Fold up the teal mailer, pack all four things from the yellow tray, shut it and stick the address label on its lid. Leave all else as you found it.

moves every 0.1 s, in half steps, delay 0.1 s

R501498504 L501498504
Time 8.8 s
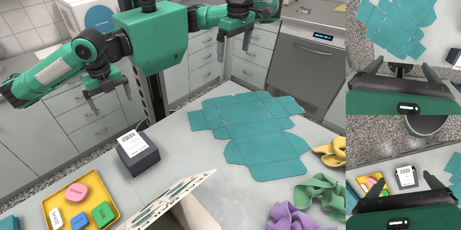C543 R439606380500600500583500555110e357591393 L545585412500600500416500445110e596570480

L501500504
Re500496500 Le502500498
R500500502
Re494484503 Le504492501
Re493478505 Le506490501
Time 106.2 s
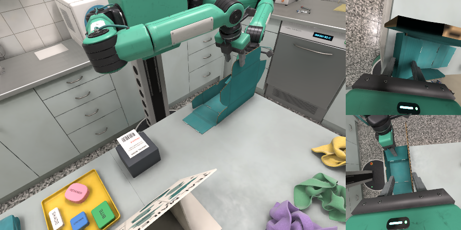C543 R552598423527593526569500427051e448556380 L570643453478593470430463438045e619582554

L498500500500502498496
L498498500507504493500e504494477
L500498500512504486493e506492459
L500504500515502481500
L498508500517500479494
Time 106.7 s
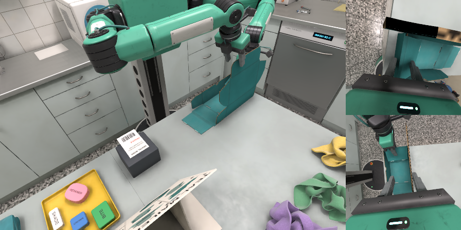C543 R552598423527593526569500427051e448556380 L570643453482595474427470438037e620581550

L498512502517498479500
L501514504517498481492
L503516506516498483500
L501514504514500486493
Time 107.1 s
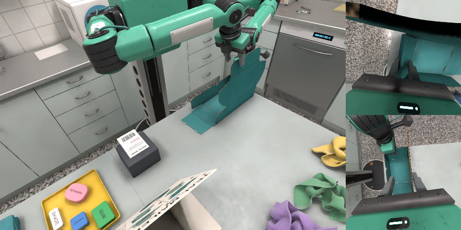C543 R552598423527593526569500427051e449556380 L571645453497599486425488435024e620581540

L501510506510500488500
L501508506507500491493
L503506508
L504506510504498497491
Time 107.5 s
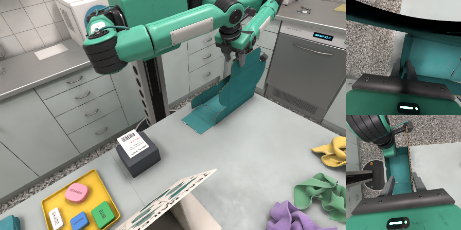C543 R552598423527593526569500427051e449556380 L571647453505600493424499435018e620581534

L503506508
L503504506
hold
hold
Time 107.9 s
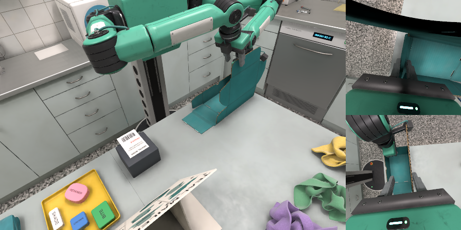C543 R552598423527593526569500427051e448556380 L572647454505600493424499435017e620581535

hold
R498498500 L498504500504500497514
L493504497504500497508
L491508495
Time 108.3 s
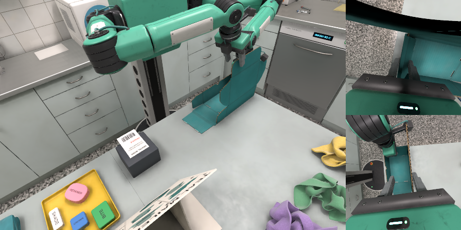C543 R552598423527593526569500427051e449556380 L572647454505600494424500435031e620581535

L493514497502500498503
L494520499
L494524499500498500505
L496522499
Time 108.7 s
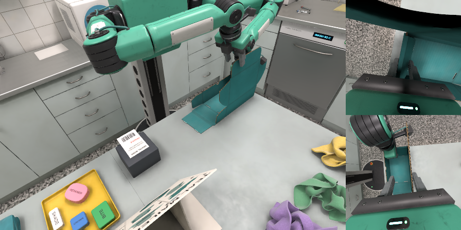C543 R552598423527593526569500427051e449556380 L571650453506600494424501435032e619582532

L496518499500500500495
L498508500
L500500502500500498490
L503498504
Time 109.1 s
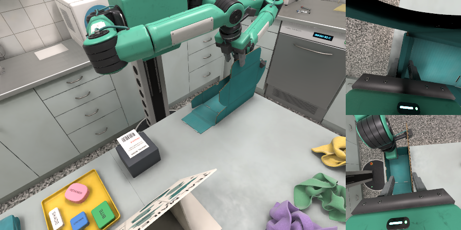C543 R552598423527593526569500427051e449556380 L571653453506600494424500435027e619584532

L503498506500500498490
L503498508500500500490
L505498507502500498490
L505498505504500497491
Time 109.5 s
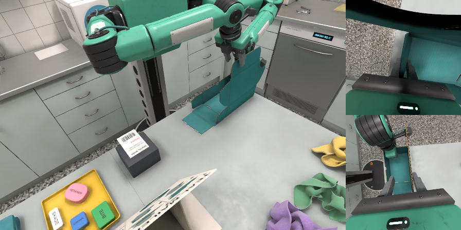C543 R552598423527593526569500427051e449556380 L572653454505600493424499435016e619584534

L503500506504500497493
hold
hold
hold
L498500500500498500495
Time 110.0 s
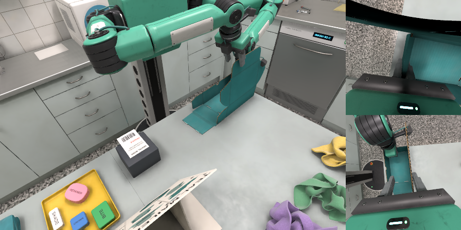C543 R552598423527593526569500427051e449556380 L572653455506600494424501435009e619584535

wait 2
L498502500
L498506500
L498508500
L498510502
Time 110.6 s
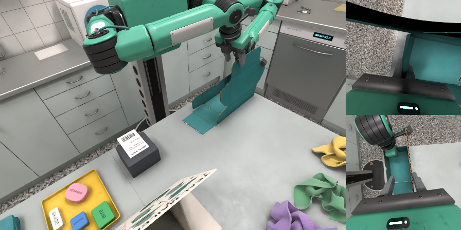C543 R552598423527593526569500427051e449556380 L572653455506600494424500435009e619584535

hold
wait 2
L498514502
L498520502
L498524502
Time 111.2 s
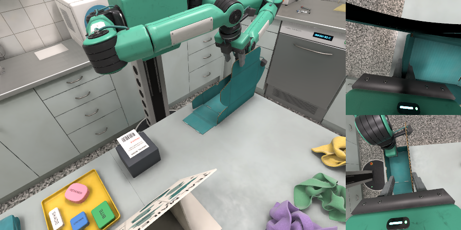C543 R552598423527593526569500427051e449556380 L572653455506600494424500434009e619584535

L498528502
hold
L498526502
hold
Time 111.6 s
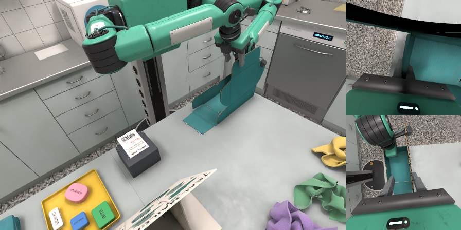C543 R551598423527593526569500427051e449556380 L572654455506600494424501435009e619584535

hold
R488492488501494496504
R476488474500488490505
R465488459499484484500e442514481
R462490453501480480500e432520480
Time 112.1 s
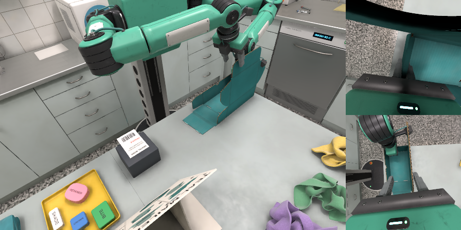C543 R549597420530592527572498430056e444558378 L572654455506600494424500434009e619584535

R462496453501476480500
R467502457499474480496
R473506458497476480500
R478512461499476480495
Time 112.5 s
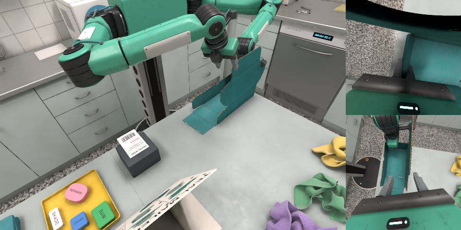C543 R541596411538586533581485443052e430563375 L572654455506600494424501434009e619584535

R482516464499476480500
R486518464499476478489
R486528462496478476500
R486540462496480476489
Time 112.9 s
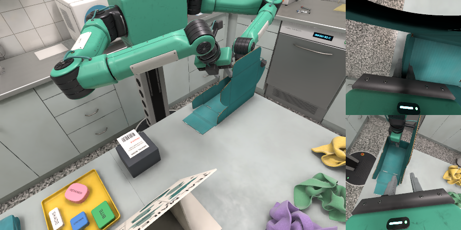C543 R537599402545580539587471459036e421572374 L572654455506600494424501434009e619584535

R488554463496480476500
R492564463496478476489
R497570466494478477500
R500572472494480477494
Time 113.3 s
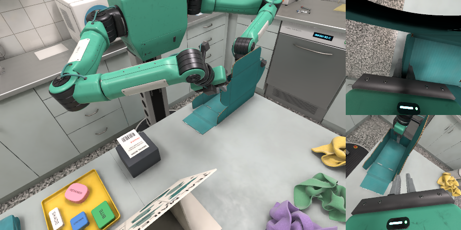C543 R534611394552573544585454474014e414584375 L572654455506600494424501434009e619584535

R505574479494480477500e496554513
R510576486492480477500e504552515
R515578492493482479500e511554517
R518582497491484479494
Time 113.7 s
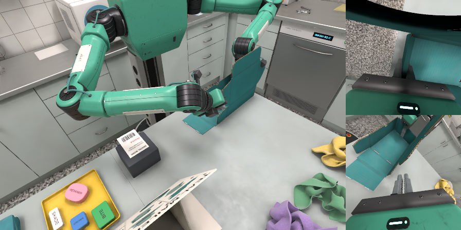C543 R535627389557565550579439490006e412596378 L572654455506600494424501434009e619584535

R519580507491486481500
R519572519492488485500
R517556528492490489500
R513536530
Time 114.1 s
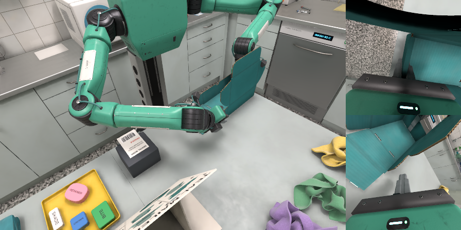C543 R539644390560560553570429502000e415608382 L572654455506600494424501434009e619584535

R505516517498498498500
R501504506
hold
hold
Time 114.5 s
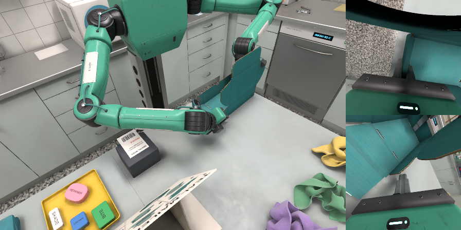C543 R541649394560560553568427506000e416611383 L572654455506600494424501434009e619584535

hold
hold
R502500502
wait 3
R495498505
R488496512496500499500
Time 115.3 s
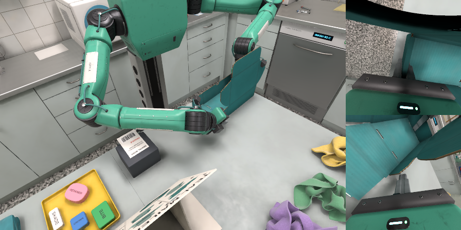C543 R541649394560560553568427506000e417611383 L572654455506600494424501434009e619584535

R480498517487502492500
R475498520479504485500
R475498522475506484500
R481496521471506484500
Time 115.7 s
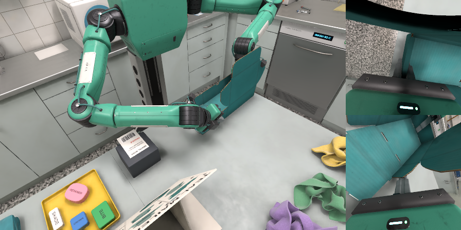C543 R537648398564561546564424511000e409611383 L572654455506600494424501434009e619584535

R485496521470504489500
R489496522468504493500
R492496526467504499500e492474491
R492496528468506505500
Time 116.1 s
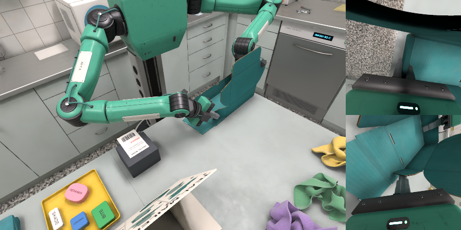C543 R534648402571564529558423527000e402608383 L572654455506600494424501434009e619584535

R497496533471506509500
R504498538473506510500
R512498539478506512500
R516498538484506513500
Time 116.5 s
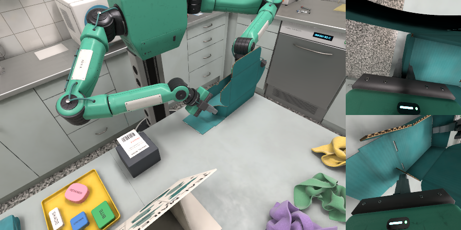C543 R533647409569572511563434540000e405606382 L572654455506600494424501434009e619584535

R523498533488504512500
R531498528489504510500
R534500521491504509500
R535500519493502509500
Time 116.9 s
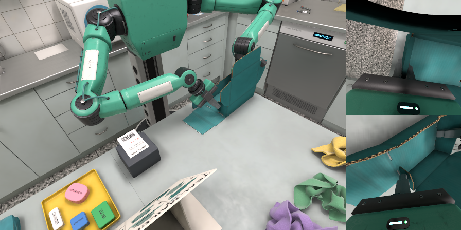C543 R538647416562578500570444544000e418607382 L572654455506600494424501434009e619584535

R530500513495500509500
R525500506495502507500
hold
hold
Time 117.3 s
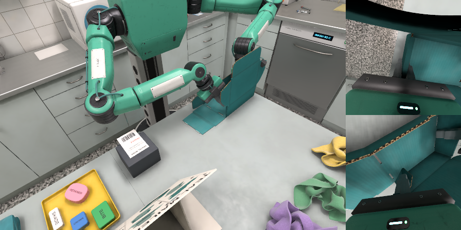C543 R545647418557582496574450545000e429606382 L572654455506600494424501434009e619584535

hold
hold
hold
R502500498
hold
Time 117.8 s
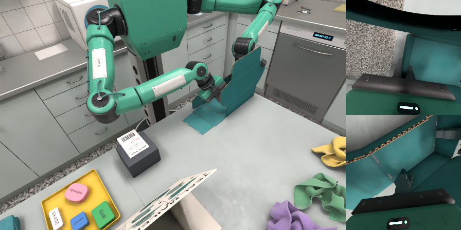C543 R545647419557582496574451545000e430606382 L572654455506600494424501434009e619584535

R500500498
hold
hold
R486502500502498498500
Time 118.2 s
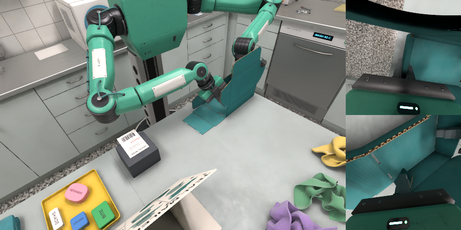C543 R545647418557582496574451545000e430606382 L572654455506600494424501434009e619584535

R469502499505498493500
R453502485508498489500
R445500472510498488500
R437498472516500499500
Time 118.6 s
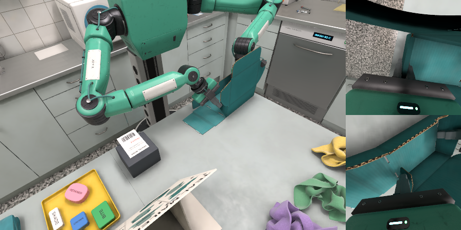C543 R538648416562579500571445544000e420607382 L572654455506600494424501434009e619584535

R430494479520502511500
R427496489516502514500
R425502502514502512500
R425504512512500512500
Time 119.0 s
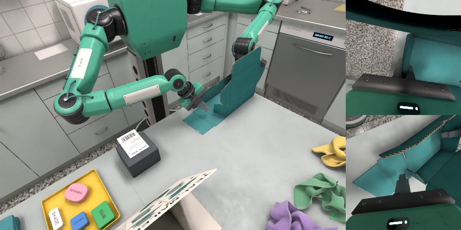C543 R522647412557581509574444536000e404603381 L572654455506600494424501434009e619584535

R427504522510500513500
R437506538510502513500
R452508552510504511500e480498503
R475510561508502509500
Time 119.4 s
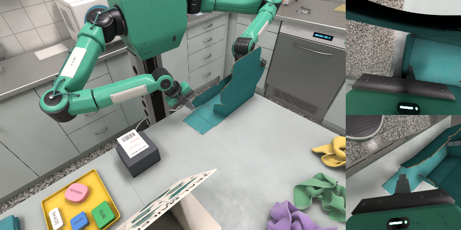C543 R508648419550585515579447531000e392601382 L572654455506600494424501434009e619584535

R497510559505500507500
R515506546505500505500
R523502533
R517502518
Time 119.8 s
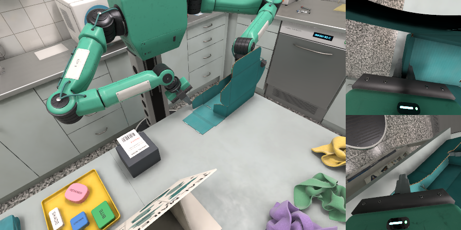C543 R508650430547586518582450528000e396604382 L572654455506600494425501434009e619584535

hold
hold
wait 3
R502498502
hold
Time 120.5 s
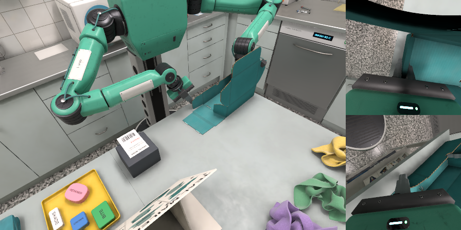C543 R509650431547587518582450528000e399605382 L572654455506600494425501434009e619584535

hold
hold
R505498493500500502500
R510498484
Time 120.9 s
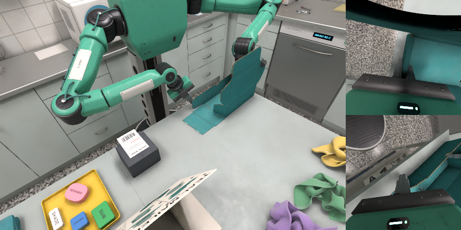C543 R509650431547587518582450528000e400605382 L572654455506600494425501434009e619584535

R516496473501498504500
R517496469501496506500
R521494468501494506500
R526496474501496506500
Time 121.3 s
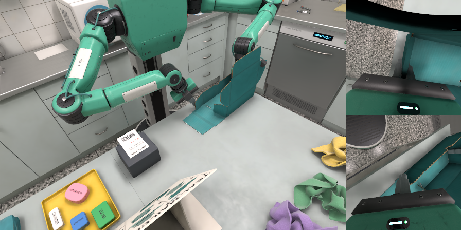C543 R513649425543588520583453529000e402603381 L572654455506600494425501434009e619584535

R533496479501496506500
R536498486501496506500
R540498494501496506500
R540498500501496508500
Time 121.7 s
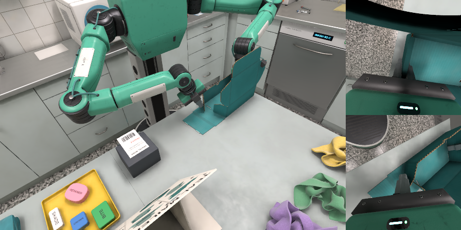C543 R520649421538590522584456532000e410601379 L572654455506600494425501434009e619584535

R539496506501494508500
R538496512501494508500
R535496519502494510500
R530498526504492510500
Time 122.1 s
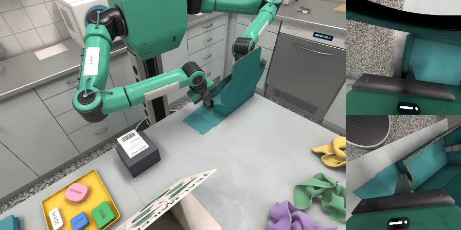C543 R528648423531592525585461535000e422601379 L572654455506600494425501434009e619584535

R527500530504492510500
R523502531502492510500
R517500528502494510500
R508500523503496506500
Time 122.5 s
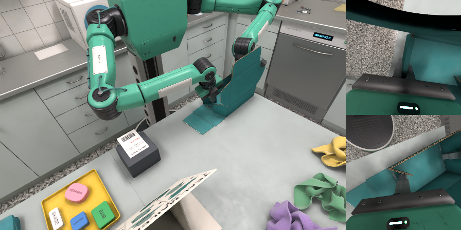C543 R534648429522593529586467539000e433600380 L572654455506600494425501434009e619584535

R502500514502498502500
hold
hold
hold
R496500485500502498500 L498518502
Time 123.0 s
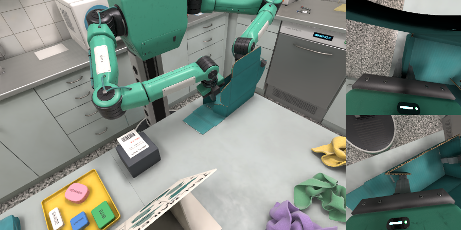C543 R534648432520593530586468540000e437600381 L572654455506600494425501434009e619584535

R489500467497504494500 L498514502
R473500456496508488500 L498512502
R460500452494510485500 L498508502
R453496447492502491500e429486487 L498506502
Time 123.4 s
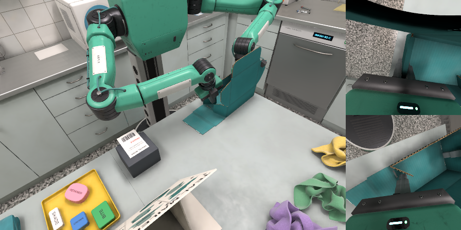C543 R532648425525593528586465538000e430600380 L572654455506600493425500434009e619584535

R454492442489492498500e445474488 L498504502
R456492440488486502500
R456496440489484506500
R452500441491484508500 L498504502502500500500
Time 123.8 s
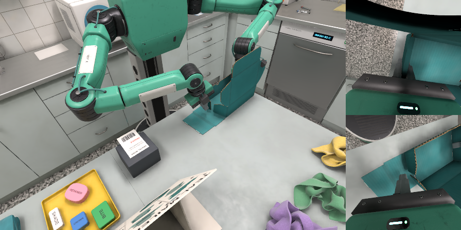C543 R522647413528593522583465543000e417596378 L572654455506600493425500434009e619584535

R449500445491486506500
R445502446491486506500
R445506448491484506500
R448516456491484506500 L498502502500500502500
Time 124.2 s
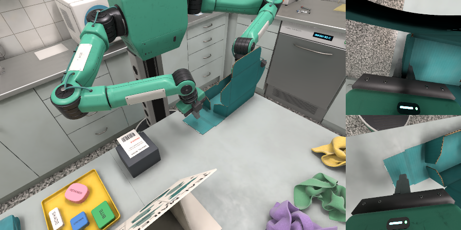C543 R511647400522596518579472555000e407592377 L572654455506600494424501434009e619584535

R456526465493486505500 L498500502497500505500
R477532483494490503500 L498500502495500507500
R498530500 L498500502495500507500
R505520505 L498500502495500507500
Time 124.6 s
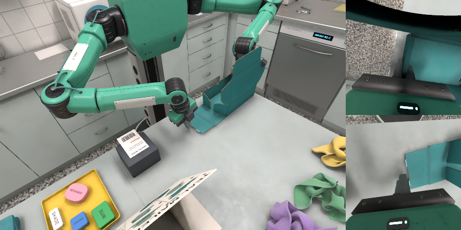C543 R502653393517597515573477564000e401592378 L572654455504600492425497434009e619584537

R501506504 L498500502497500507500
L498500502499500504500
R498498502
hold
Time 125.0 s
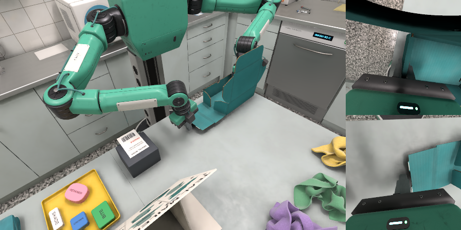C543 R503655393517598514573478564000e401593378 L572654455500599489424493435009e619584540

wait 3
R498498502
hold
hold
R501498506502502500500
R506498509
R510498511
